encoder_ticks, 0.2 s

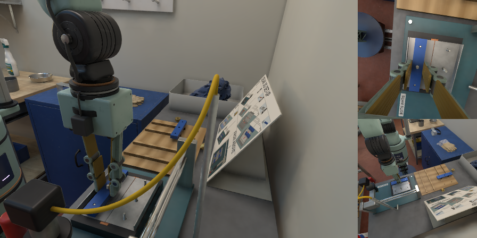R joints 4 29 124 0 27 86, 638 -39 62, 0 0 -100, 100 0 0, 29. Torso joints 155. Camera 899 -373 439, -23 87 -44, 96 28 5
2090,2378,3456,2048,2360,3029,29,155

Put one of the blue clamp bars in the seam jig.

2091,2384,3458,2051,2350,3026,0,155
